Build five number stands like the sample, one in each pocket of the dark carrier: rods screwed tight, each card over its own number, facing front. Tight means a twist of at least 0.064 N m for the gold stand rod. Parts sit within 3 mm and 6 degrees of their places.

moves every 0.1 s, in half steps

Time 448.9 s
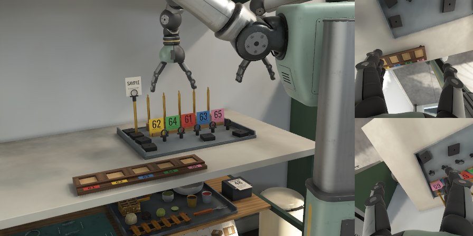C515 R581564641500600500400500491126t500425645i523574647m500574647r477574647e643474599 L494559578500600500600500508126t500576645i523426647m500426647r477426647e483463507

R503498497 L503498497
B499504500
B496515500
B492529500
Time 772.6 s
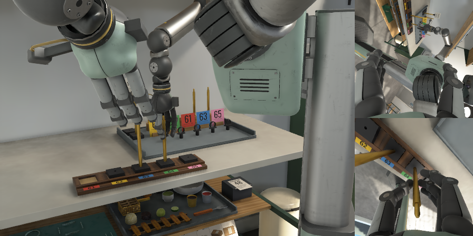C515 R485595550500600500546500589007t500491645i523522647m500515645r477522647e527490599 L482517387517547587491413549126t500576645i523426647m500426647r477426647e555463337

R501498502500612500500
R501500502500610500500e502506504
R500500504500608500500
R502498504500610500500
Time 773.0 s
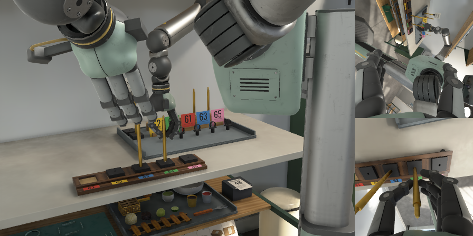C515 R484595550500600500597500526007t500491645i523522647m500515645r477522647e527492600 L482517387517547587491413549126t500576645i523426647m500426647r477426647e555463337

R503498503500608500500e506506504
R503498503501608502500
R503498503500608500500
R505498502500610500500e503504503
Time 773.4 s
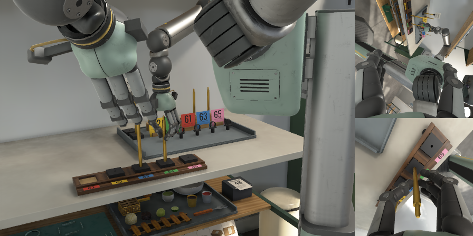C515 R484595551500600500585500448007t500491645i523522647m500515645r477522647e529494601 L482517387517547587491413549126t500576645i523426647m500426647r477426647e556464337

R506500504500612500500
R506500504500608500500
R505500502500610500500e506506504
R504500500500610500500
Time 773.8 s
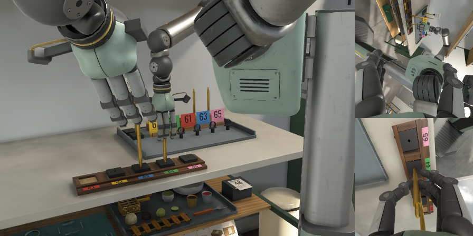C515 R485595551500600500520500402007t500491645i523522647m500515645r477522647e530495601 L482517387517547587491413549126t500576645i523426647m500426647r477426647e555463337

R506500499500608500500
R506500499500608500500e503504503
R506500499500608500500
R505500498500610500500
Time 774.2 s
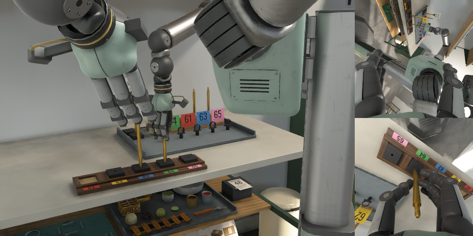C515 R486595551500600500443500418007t500491645i523522647m500516645r477522647e530496602 L482517387517547587491413549126t500576645i523426647m500426647r477426647e556464337

R505500498500610500500e500504500
R505500496500610500500
R503500497500608500500
R503500497500606500500e498504501
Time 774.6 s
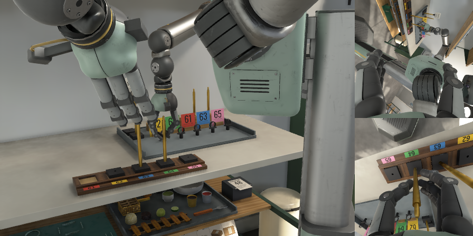C515 R486595550500600501401500485007t500491645i523522647m500516645r477522647e530498602 L482517387517547587491413549126t500576645i523426647m500426647r477426647e556464337

R501500497500592500500
R501500497500574500500
R501500497500550500500
R502500499501530502500
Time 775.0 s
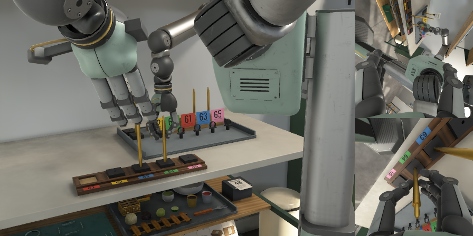C515 R486596550500600501406500533007t500491645i523522647m500516645r477522647e530498602 L482517387517547587491413549126t500576645i523426647m500426647r477426647e555463337

R502500499501514502500
hold
hold
Rt500491500m500506500
Rt500494498m500505499
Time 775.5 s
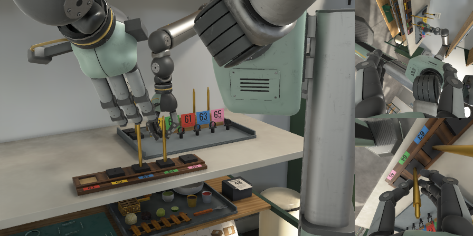C515 R486596550500600501407500537008t500490645i523522647m500516645r477522647e530499602 L482517387517547587491413549126t500576645i523426647m500426647r477426647e555463337

Rt500494498
Rt500491499m500506500
Rt500494501m500504501
Rm500502502
